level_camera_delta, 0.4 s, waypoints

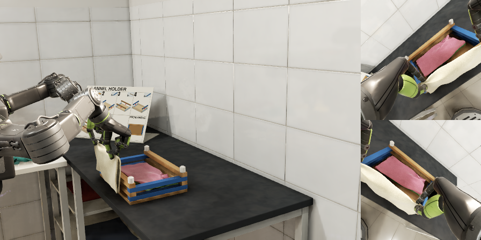R -223 393 1302, -8 100 4, 84 4 54, 1, tips 14 29 125, 18 45 124, 7 45 63, -10 43 56, -22 42 51. L -313 392 1471, -1 100 -8, -92 -4 -38, 1, tips 16 -32 124, 17 -50 125, 7 -45 63, -10 -43 56, -22 -42 51. Base. Camera 549, -1 21 98, 100 3 0

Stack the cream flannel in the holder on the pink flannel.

R590541550510500481499t503515496i501491496m500500500r500500500l501499501 L591543550510500481499t501488497i502509497m500500500r500500501l501501500 B500500500
